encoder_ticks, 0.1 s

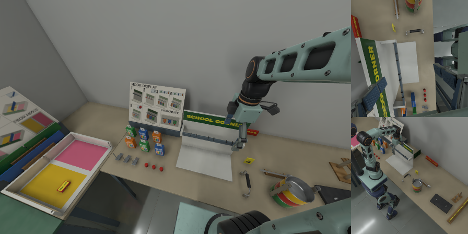R joints -28 -5 -26 120 -3 64 86, 365 6 335, 0 0 -100, -99 -15 0, 132. Torso joints 398. Base. Camera -1 156 739, 70 19 -69, 25 -97 0
1724,1988,1756,3417,2016,2780,3021,132,398,0,0,2048

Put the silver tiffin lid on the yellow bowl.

1718,2040,1767,3300,2042,2850,3019,92,398,0,0,2048
